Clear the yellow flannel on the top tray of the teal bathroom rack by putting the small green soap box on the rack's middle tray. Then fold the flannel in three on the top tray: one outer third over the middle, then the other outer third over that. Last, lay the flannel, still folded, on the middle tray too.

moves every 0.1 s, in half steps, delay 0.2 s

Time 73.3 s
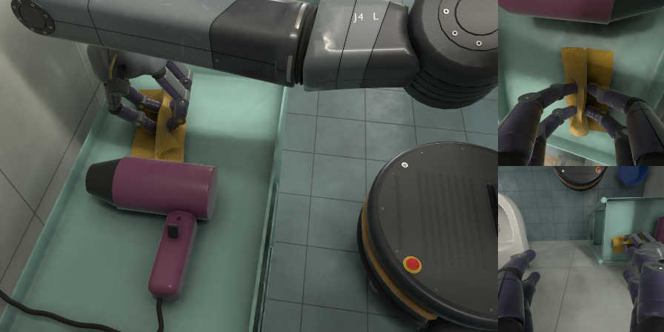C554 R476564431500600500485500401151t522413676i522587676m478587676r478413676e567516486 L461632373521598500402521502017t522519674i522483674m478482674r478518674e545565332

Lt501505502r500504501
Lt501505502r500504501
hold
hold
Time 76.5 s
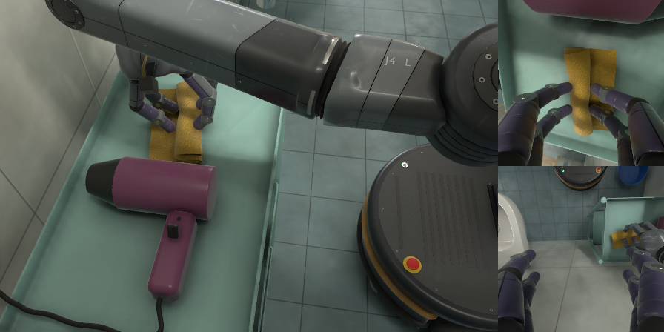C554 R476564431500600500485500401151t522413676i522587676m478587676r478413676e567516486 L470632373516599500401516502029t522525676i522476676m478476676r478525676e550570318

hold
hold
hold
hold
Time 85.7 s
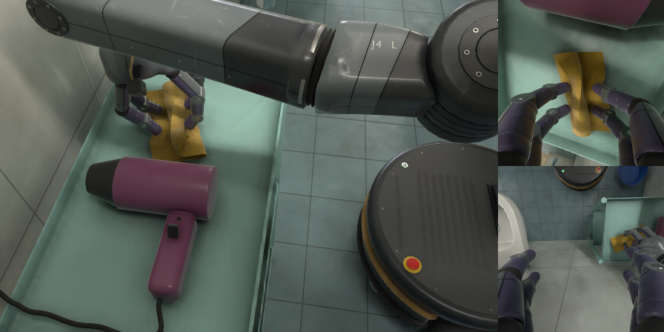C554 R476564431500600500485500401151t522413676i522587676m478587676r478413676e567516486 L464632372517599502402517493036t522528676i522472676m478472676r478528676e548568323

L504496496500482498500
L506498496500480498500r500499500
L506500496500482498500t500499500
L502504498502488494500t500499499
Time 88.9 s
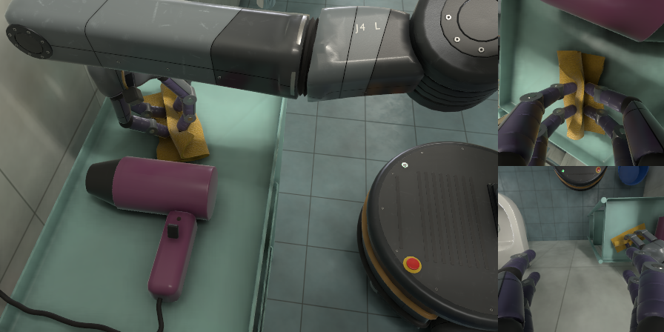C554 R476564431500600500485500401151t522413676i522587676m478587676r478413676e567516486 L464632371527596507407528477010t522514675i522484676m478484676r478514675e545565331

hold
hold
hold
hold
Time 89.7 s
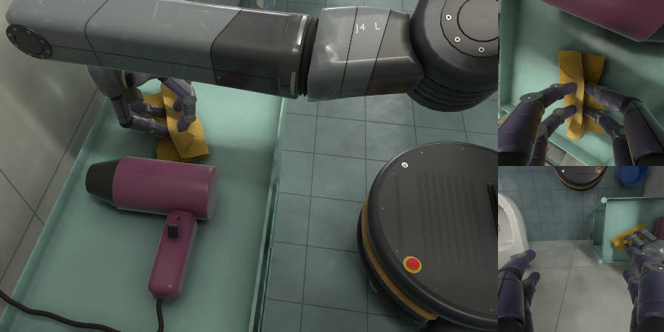C554 R476564431500600500485500401151t522413676i522587676m478587676r478413676e567516486 L464632371527596507407528477010t522514675i522484676m478484676r478514675e545565331

hold
hold
hold
hold
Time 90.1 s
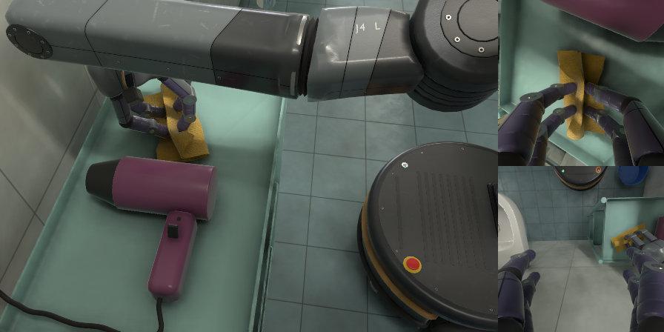C554 R476564431500600500485500401151t522413676i522587676m478587676r478413676e567516486 L464632371527596507407528477010t522514675i522484676m478484676r478514675e545565331

hold
hold
hold
hold
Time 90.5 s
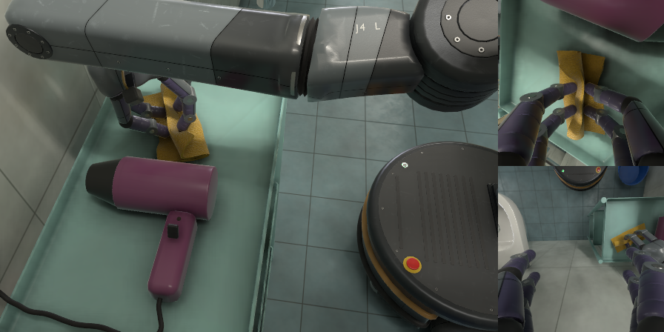C554 R476564431500600500485500401151t522413676i522587676m478587676r478413676e567516486 L464632371527596507407528477010t522514675i522484676m478484676r478514675e545565331

hold
hold
hold
hold
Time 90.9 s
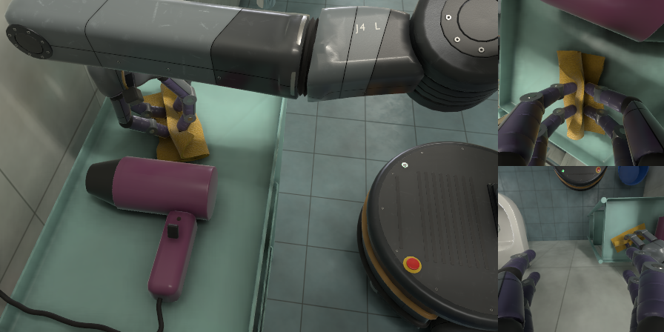C554 R476564431500600500485500401151t522413676i522587676m478587676r478413676e567516486 L464632371527596507407528477010t522514675i522484676m478484676r478514675e545565331

hold
hold
hold
hold
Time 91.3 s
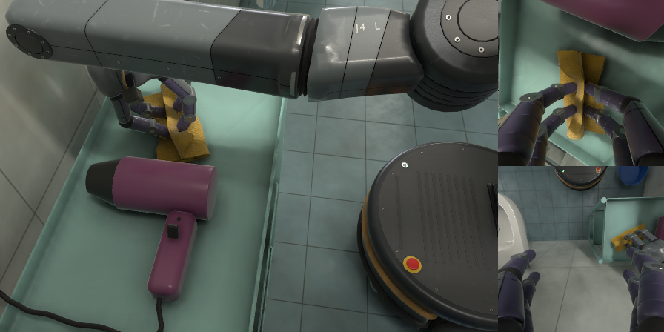C554 R476564431500600500485500401151t522413676i522587676m478587676r478413676e567516486 L464632371527596507407528477010t522514675i522484676m478484676r478514675e545565331

hold
hold
L500500498
L500496498500500502500t500499500i500504499m500504499r500498499
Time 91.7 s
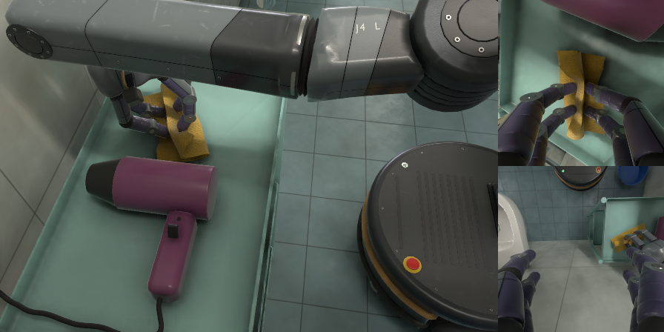C554 R476564431500600500485500401151t522413676i522587676m478587676r478413676e567516486 L464632371527596507407528477010t522514675i522484676m478484676r478514675e545565331

L500494500496500512500t500498500i500506498m500507498r500495499
L502494502494500520500t500497499i500506498r500494498
L504496500496500516500r500496499
Lt500499500i500502500m500502500r500498500
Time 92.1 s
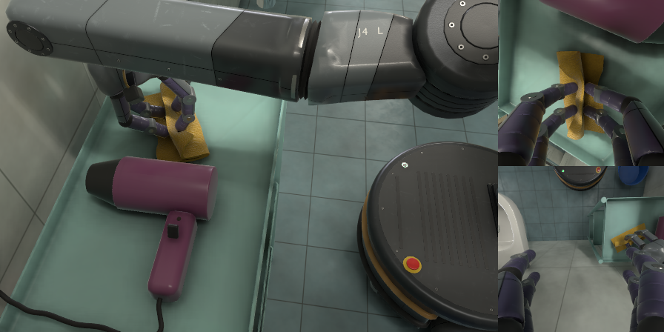C554 R475564431500600500485500401151t522413676i522587676m478587676r478413676e567516486 L463632371524597506406524477007t522513675i522487675m478487675r478513675e546566328

Lt500500501i500501500m500501500r500499500
Lt500498500i500503499m500503499r500497499
L500498502t500490496i500514494m500514494r500486494
Lt500482491i500525487m500526487r500474487
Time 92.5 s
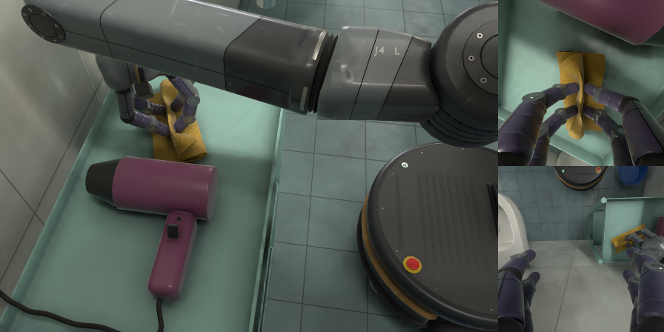C554 R476564431500600500485500401151t522413676i522587676m478587676r478413676e567516486 L463632371516599504404517476006t522513675i522488675m478488675r478512675e548568322

Lt500479489i500531483m500531483r500469483
hold
hold
L502498500
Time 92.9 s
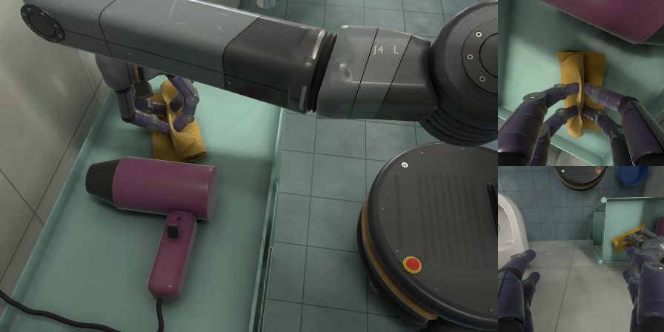C554 R476564431500600500485500401151t522413676i522587676m478587676r478413676e567516486 L463631371517599504404517476001t522510674i522490674m478490674r478510674e548568322

L506490500498500504500
L510482502498500510500
L512478504498500512500
L516478504496500512500
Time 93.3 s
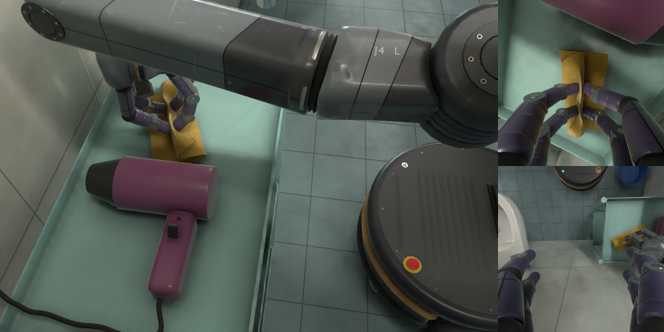C554 R475564431500600500485500401151t522413676i522587676m478587676r478413676e567516486 L464630371516599504404516476001t522510674i522490674m478490674r478510674e549568321

L522480506496500512500
L526482505496500512500
L530484507496500514500e521512464
L532488507498500514500
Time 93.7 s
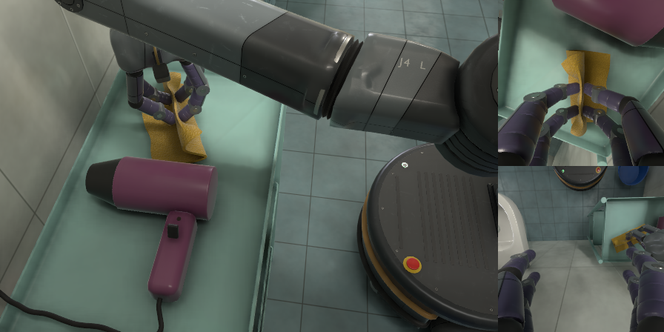C554 R476564431500600500485500401151t522413676i522587676m478587676r478413676e567516486 L467626372506600501403506476001t522510674i522490674m478490674r478510674e552569313

L534496509498500512500
L534500509496500512500
L536508509496500510500
L534512509498500510500
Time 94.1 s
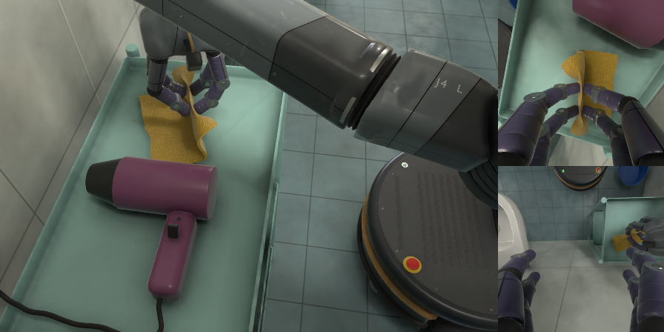C554 R476564431500600500485500401151t522413676i522587676m478587676r478413676e567516486 L473623373495600499403495476001t522510674i522491674m478490674r478510674e556571305

L528518507498500506500
L522520506498500502500
L512514504
hold
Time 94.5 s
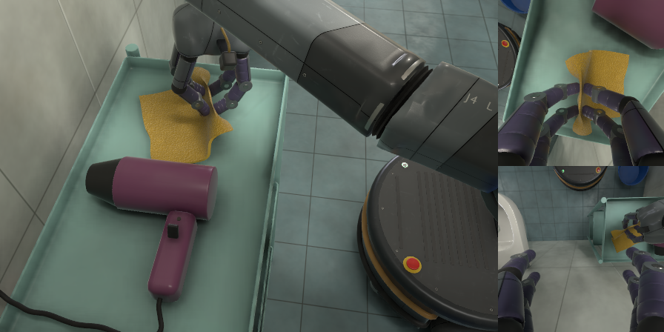C554 R476564431500600500485500401151t522413676i522587676m478587676r478413676e567516486 L480626375487599497404487476000t522510674i522491674m478490674r478510674e560572299

hold
hold
hold
hold
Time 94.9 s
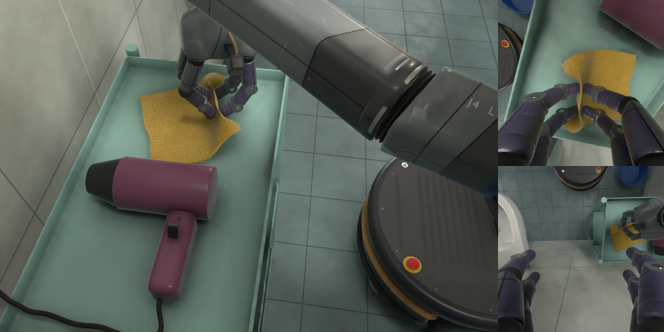C554 R475564431500600500485500401151t522413676i522587676m478587676r478413676e567516486 L482628376487599497404486476000t522510674i522491674m478490674r478510674e561573299

hold
hold
hold
hold
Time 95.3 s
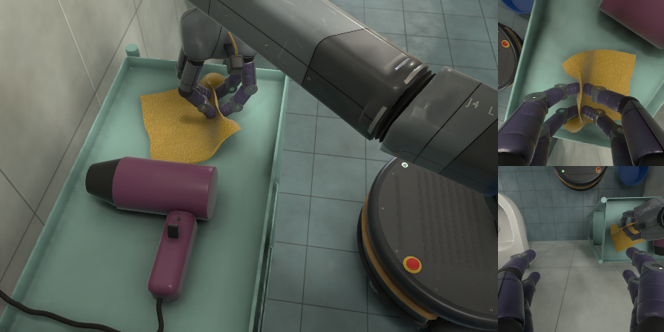C554 R475564431500600500485500401151t522413676i522587676m478587676r478413676e567516486 L482628376487599497404487476000t522511674i522491674m478490674r478510674e561573299

hold
hold
hold
hold
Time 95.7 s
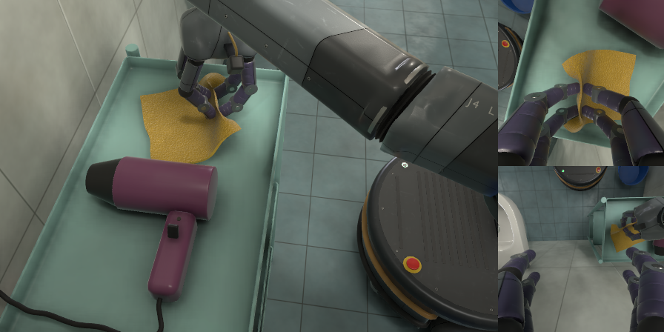C554 R476564431500600500485500401151t522413676i522587676m478587676r478413676e567516486 L482628376487599497404487476000t522511674i522491674m478490674r478510674e561573299

hold
hold
hold
hold
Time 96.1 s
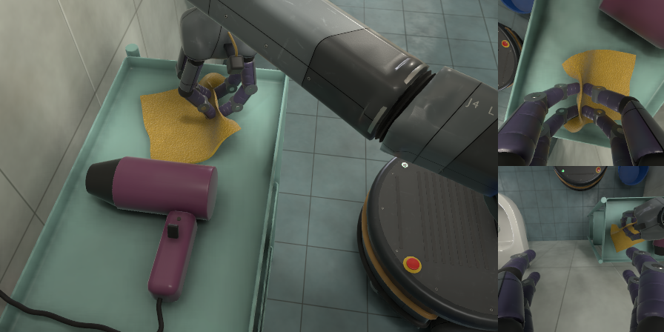C554 R476564431500600500485500401151t522413676i522587676m478587676r478413676e567516486 L482628376487599497404487476000t522511674i522491674m478490674r478510674e561573299

hold
hold
hold
hold
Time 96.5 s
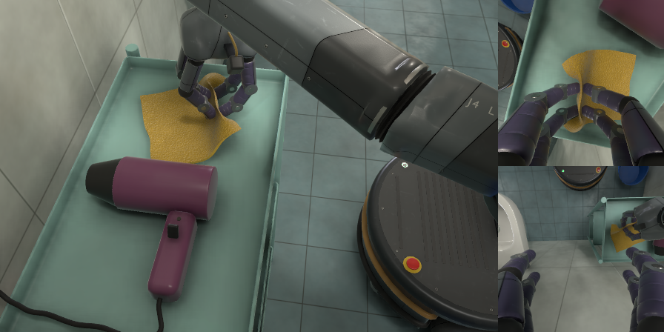C554 R476564431500600500485500401151t522413676i522587676m478587676r478413676e567516486 L482628376487599497404487476000t522511674i522491674m478490674r478510674e561573299

hold
hold
hold
hold
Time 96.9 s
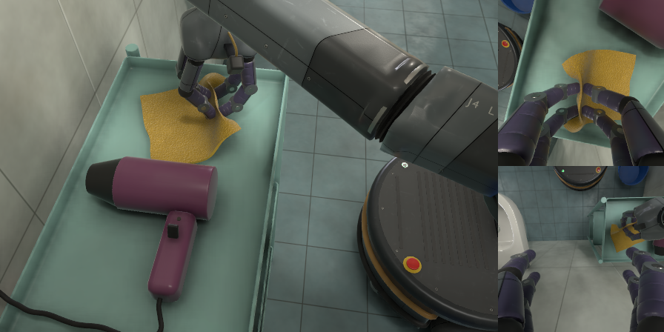C554 R476564431500600500485500401151t522413676i522587676m478587676r478413676e567516486 L482628376487599497404487476000t522511674i522491674m478490674r478510674e561573299

hold
hold
hold
hold
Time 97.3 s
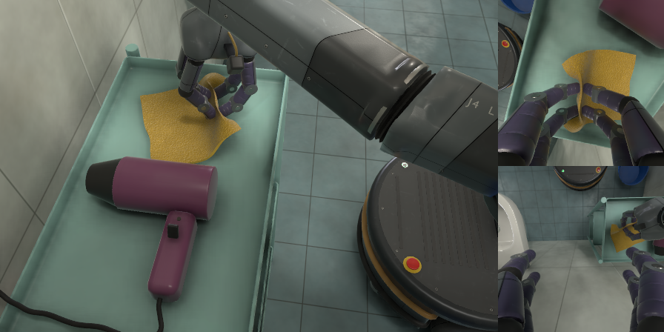C554 R476564431500600500485500401151t522413676i522587676m478587676r478413676e567516486 L482628376487599497404487476000t522511674i522491674m478490674r478510674e561573299

hold
hold
hold
hold
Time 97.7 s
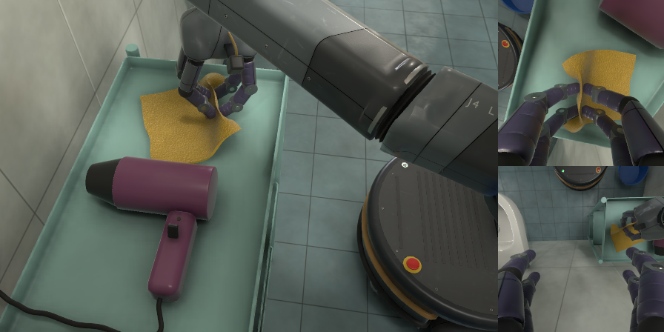C554 R476564431500600500485500401151t522413676i522587676m478587676r478413676e567516486 L482628376487599497404487476000t522511674i522491674m478490674r478510674e561573299

hold
hold
hold
hold
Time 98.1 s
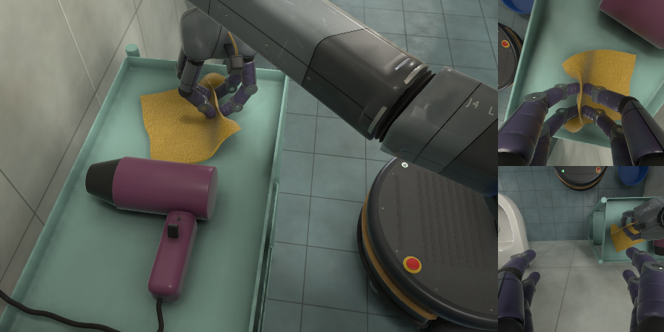C554 R476564431500600500485500401151t522413676i522587676m478587676r478413676e567516486 L482628376487599497404487476000t522511674i522491674m478490674r478510674e561573299

hold
hold
hold
hold
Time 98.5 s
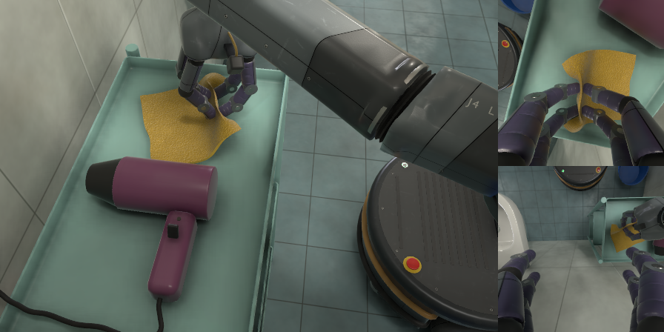C554 R476564431500600500485500401151t522413676i522587676m478587676r478413676e567516486 L482628376487599497404487476000t522511674i522491674m478490674r478510674e561573299

hold
hold
L496500498502500494500
L490498496504500488500
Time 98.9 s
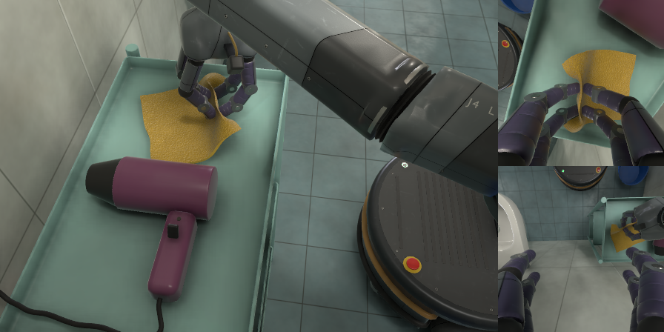C554 R476564431500600500485500401151t522413676i522587676m478587676r478413676e567516486 L482628376487599497404487476000t522511674i522491674m478490674r478510674e561573299

L488498496504500484500
L488500496504500482500
L488500498506500482500
L488498496506500484500
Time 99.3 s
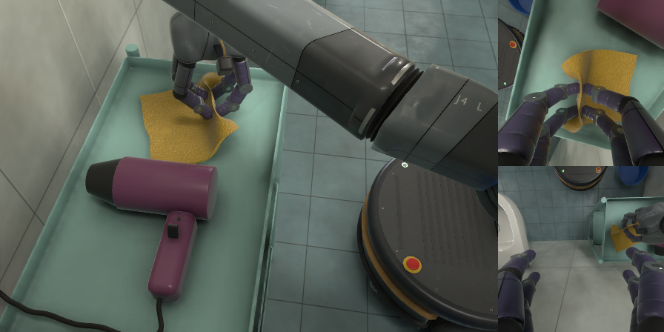C554 R476564431500600500485500401151t522413676i522587676m478587676r478413676e567516486 L481628375495600499403495476000t522510674i522491674m478490674r478510674e559573302

L488500496504500484500
L490502498504500482500
L488502498504500482500
L486502498504500484500m500530483
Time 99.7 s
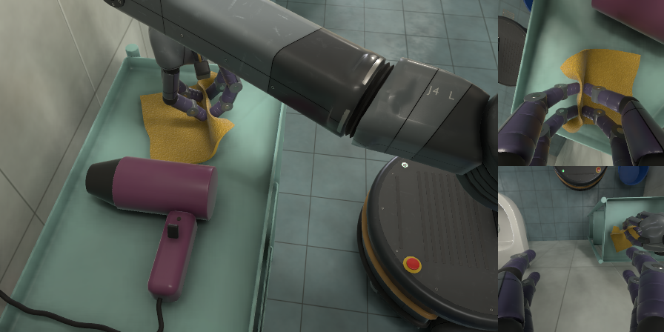C554 R476564431500600500485500401151t522413676i522587676m478587676r478413676e567516486 L478627374508600502403509476000t522510674i522491674m478490674r478510674e556572307

L486502496504500484500
L488504496504500484500
L488504496504500484500
L488508496504500484500
